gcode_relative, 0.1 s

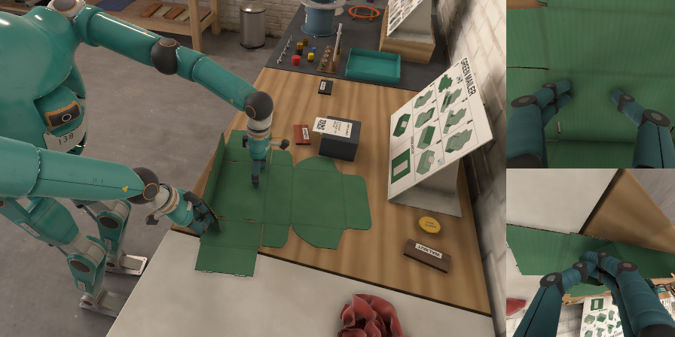R 567 -168 46, 38 37 -85, -50 85 15, 0, tips 0 0 142, 12 -1 144, -12 -1 144. L 653 51 20, 1 1 -100, 8 -100 -1, 60, tips 0 39 146, 12 -38 147, -12 -38 147. Base. Camera 775 -666 742, -13 71 -70, 98 20 1

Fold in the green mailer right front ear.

T1 G91 G1 X3.2 Y3.5 Z1.4 A0.0 B1.3 C2.5 S0.4
T2 G91 G1 X0.0 Y0.0 Z0.0 A0.0 B0.0 C0.0 S62.9
